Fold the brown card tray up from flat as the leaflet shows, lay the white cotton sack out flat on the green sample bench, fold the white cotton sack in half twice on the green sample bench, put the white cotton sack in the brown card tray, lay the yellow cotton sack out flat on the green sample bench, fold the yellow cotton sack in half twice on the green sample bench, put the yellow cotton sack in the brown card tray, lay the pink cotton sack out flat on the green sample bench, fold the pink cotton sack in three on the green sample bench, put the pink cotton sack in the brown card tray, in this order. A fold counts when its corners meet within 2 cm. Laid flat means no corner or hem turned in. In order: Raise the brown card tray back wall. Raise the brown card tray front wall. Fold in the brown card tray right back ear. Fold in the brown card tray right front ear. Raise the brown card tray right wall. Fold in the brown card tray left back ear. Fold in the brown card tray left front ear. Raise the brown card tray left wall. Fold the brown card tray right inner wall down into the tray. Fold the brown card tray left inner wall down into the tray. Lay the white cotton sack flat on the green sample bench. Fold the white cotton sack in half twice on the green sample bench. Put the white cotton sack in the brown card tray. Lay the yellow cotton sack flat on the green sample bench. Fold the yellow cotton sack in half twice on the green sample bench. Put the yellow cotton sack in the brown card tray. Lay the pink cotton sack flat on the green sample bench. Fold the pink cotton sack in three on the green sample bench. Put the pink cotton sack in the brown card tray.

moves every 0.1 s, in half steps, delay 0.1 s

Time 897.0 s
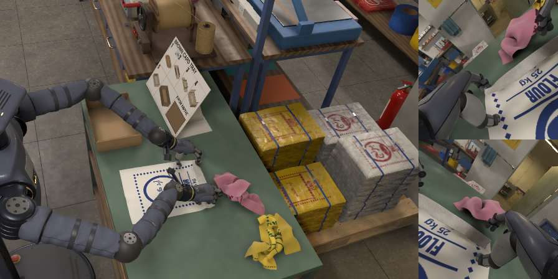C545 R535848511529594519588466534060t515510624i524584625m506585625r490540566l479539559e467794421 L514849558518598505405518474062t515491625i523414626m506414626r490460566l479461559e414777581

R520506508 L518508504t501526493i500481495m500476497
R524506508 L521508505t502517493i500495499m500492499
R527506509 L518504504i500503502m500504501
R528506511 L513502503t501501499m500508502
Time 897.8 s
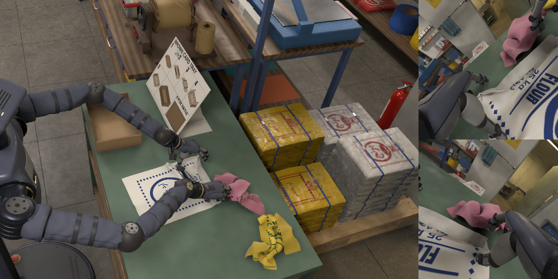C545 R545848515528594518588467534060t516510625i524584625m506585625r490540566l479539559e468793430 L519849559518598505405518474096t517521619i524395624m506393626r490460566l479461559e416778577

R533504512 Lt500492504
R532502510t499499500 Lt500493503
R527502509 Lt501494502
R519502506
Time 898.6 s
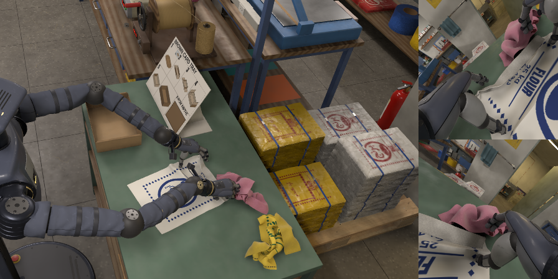C545 R553848518528594518588467534061t515508624i524584625m506584625r490540566l479539559e467793441 L519849559517598505405518474096t519510624i524394624m506394626r490460566l479461559e416778577

Lt499501499
hold
Rt498501500
R502506499 Lt501500500
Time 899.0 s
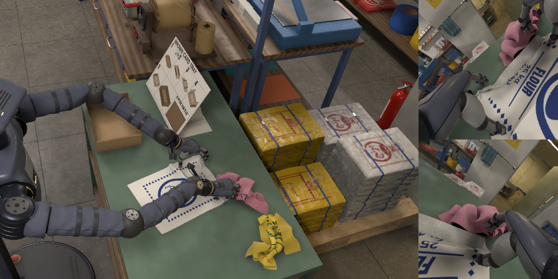C545 R553847518529594518588467534061t515509625i524584625m506584625r490540566l479539559e467793441 L519849559517598505405518474096t519511623i524394624m506394626r490460566l479461559e416778577

R499508498
R491512496 Lt500498500
R480512488e503502467 L497506499
R470512481e506500454 L496506497t499497501
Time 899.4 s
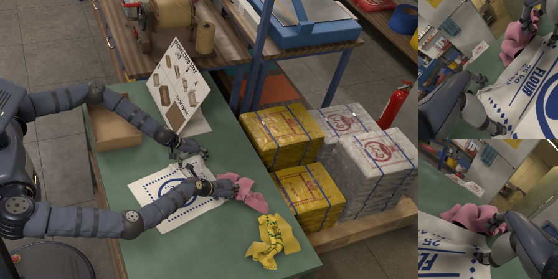C545 R552848517529594519588466534056t515514625i524584625m506584625r490540566l479539559e467793440 L519849559517598505405518474096t519510622i524394624m506394626r490460566l479461559e416778577

R462510479t498495499 L496504497
R459510481t499493499 L496504500t500499500
R459510481t499491500 L496506500
R459508481t500490500 L493506499
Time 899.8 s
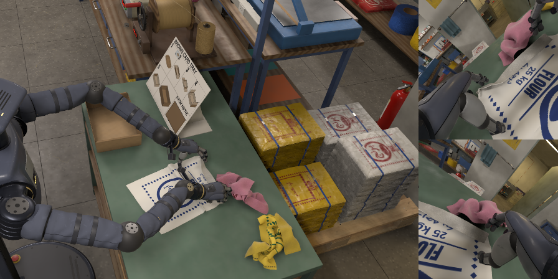C545 R544848513529594518588466534055t514515624i524584625m506584625r490540566l479539559e468793430 L518849559517598505405518474096t518507623i524394624m506394626r490460566l479461559e416778578

R458508479t500490500 L493506499
R463504481t500490500 L496498500
R472490485e501488470 L497484499t499500500
R479472490t500492500 L496466500t499501501
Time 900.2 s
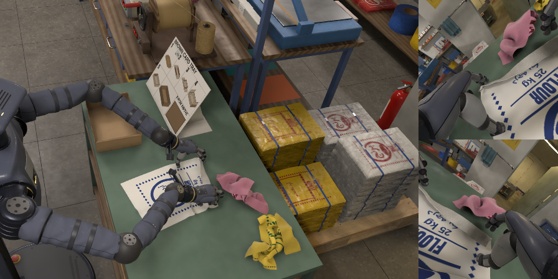C545 R536848509529594518588466534061t514509624i524584625m506584625r490540566l479539559e467794420 L516848558517598505405518474096t518508623i524394624m506394626r490460566l479461559e415778579

R482450491499498503500t501498500 L488448499498500501500t497503501e492462515
R471442483495496507500t501504500 L469440496498502505500t497503500
R451444465491492513500t501506500 L439444491497506511500t498503500
R434452450488488520500 L415452487495506516500
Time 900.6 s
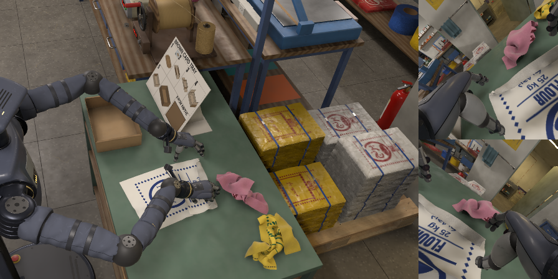C545 R530838506525595517588470536064t515506624i524584625m506585625r490540566l479539559e468788415 L511837557515599504404516475096t516510623i524394624m506394626r490460566l479461559e412770583

R427454445488488524500 L406454487494506519500e449450546
R424454442486488525500 L403456486492508520500e448448540
R423456441486486525500e484454443 L401456486493508522500
R424454442486486525500 L401456486493508522500
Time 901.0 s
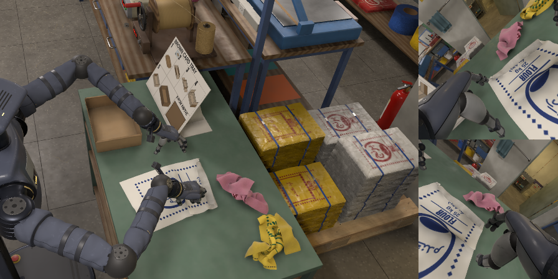C545 R513828493508599509588489546061t515509624i524584625m506585625r490540566l479539559e465779401 L490828555502600499402502480096t515512623i524394624m506394626r490460566l479461559e402760593

R422456443486488525500 L401456486492508520500
R423456445486488525500 L401456486492508520500
R424456444486486525500 L403456486493508522500
R431460448487488522500 L412460486494508519500e454476519
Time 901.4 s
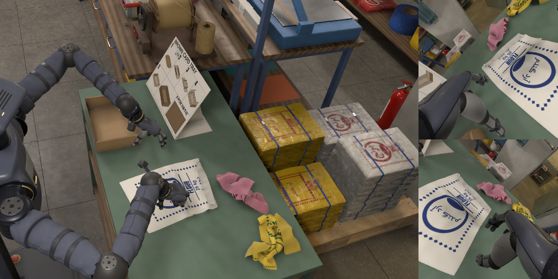C545 R496818481490599499584509554061t515509624i524584625m506585625r490540566l479539559e461772390 L468818551489599494402488486096t515512623i524394624m506394626r490460566l479461559e389753601

R445470458489492519500 L429470489495506516500e463482515
R465480475493494513500 L454480494497504511500e477488507
R486492489 L481492498
hold
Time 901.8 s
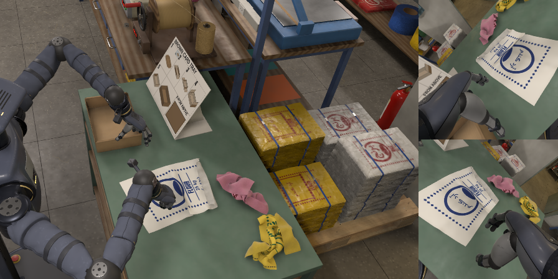C545 R485813473479598492579521558061t515509624i524584625m506585625r490540566l479539559e457768384 L455812549480598492403479490096t515512623i524394624m506394626r490460566l479461559e381749604

hold
hold
L499500498
Rt500504500i500496500m500497500 L501500497t500493502i500506501m500503500
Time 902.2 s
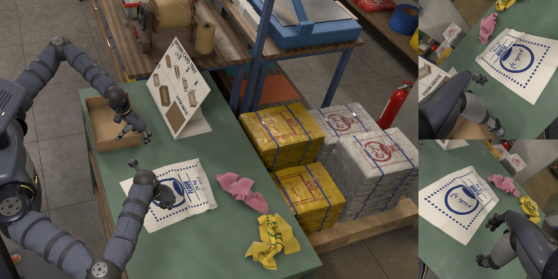C545 R485813473479597492578522558061t515509624i524584625m506585625r490540566l479539559e457768384 L455812550479597492403478490096t515512623i524394624m506394626r490460566l479461559e381749605

R511504503502498499500t500506500i500495500m500495500 L509508487500506500500t500492502i500508501m500505500
R524510508504496495500i500495500m500495500 L520516474497512499500t500493501i500507501
R539518514509494491500t500505500i500495500m500495500 L535526455495520496500i500505500m500504500
R551524517513494486500t500504500i500495500m500495500 L546534441495526494500i500505500m500504500
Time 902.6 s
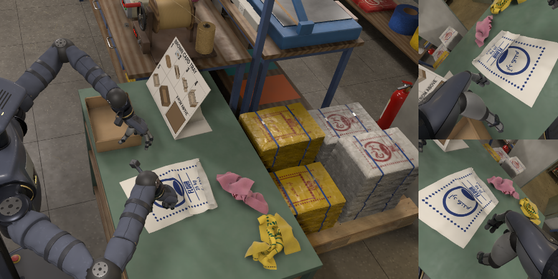C545 R489814474481598494578519560050t515514624i524579625m506580625r490540566l479539559e458769384 L458814545479597492402479496089t515505624i523403626m506398626r490460566l479461559e384750603

R556526518515494486500i500495500m500495500e502512504 L548538435495528491500i500504500m500504500
R556526518513492486500t500504500i500495500m500495500 L549536433494528492500t500505499i500504500m500505500e555522467
R556522518513492486500i500495500m500495500 L549536433494528492500i500505500m500505500
R555524519515492486500t500503500i500495500m500495500 L548536435494528492500m500505500
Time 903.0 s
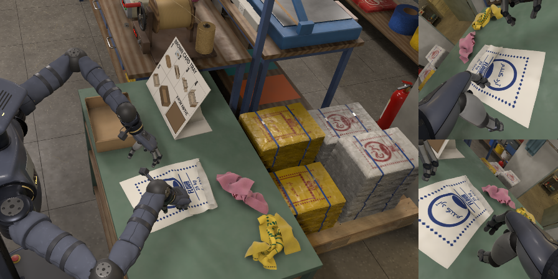C545 R501820478491600502575505566039t516519624i524573625m506573625r490540566l479539559e458772385 L469822531482598492403484518085t515506625i523408626m506404625r490460566l479461559e396755597

R555526519514492484500t499503500i500495500m500495500 L548538435494528492500i500504500m500505500
R556526518514494484500t499503500i500495500m500495500 L548538435494528492500i500505500m500505500
R556526518515494486500t500504500i500495500m500495500 L548538435495528491500m500505500e550538452
R556526518515492486500i500495500m500495500 L550538434495528491500i500505500m500505500e546540450
